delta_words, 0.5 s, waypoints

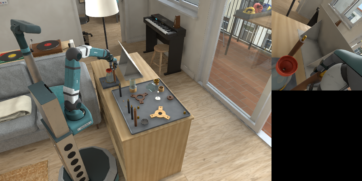R -234 905 1500, 0 100 0, 45 0 89, 9, tips 15 32 124, 21 60 126, 4 52 125. Base. Camera 1094, -2 62 79, 100 4 0

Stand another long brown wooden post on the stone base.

R right 1 down 11 tipaway 2 cw 1 close 9t502517495i499486495m500496498 B500500500
